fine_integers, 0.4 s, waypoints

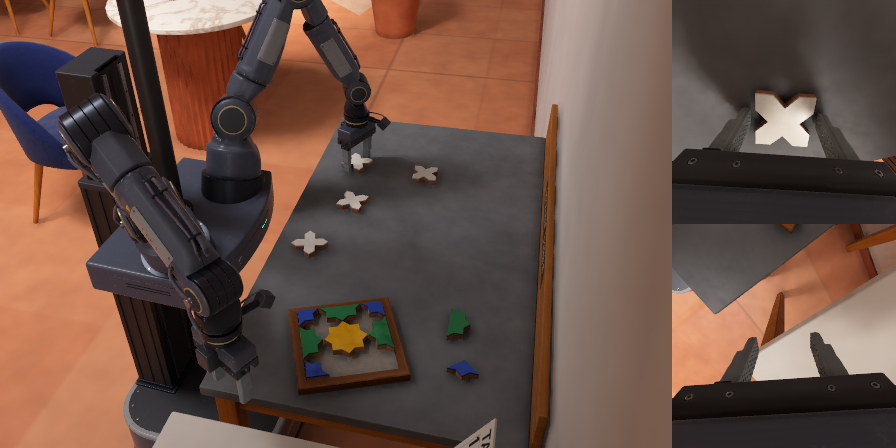R 359 -489 130, 0 1 -100, 90 -44 0, 60. L 311 410 17, 0 0 -100, -37 -93 0, 76. Base. Camera 783 -1139 1044, -26 75 -61, 95 31 -3
35891,-48887,12969,-26588,-16632,-29,5989,31136,41008,1699,30832,-5923,24,7578,0,0,0

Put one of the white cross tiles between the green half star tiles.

35888,-48895,12964,-26570,-16657,-23,5989,31116,41004,1661,30843,-5864,15,4378,-1,4,0
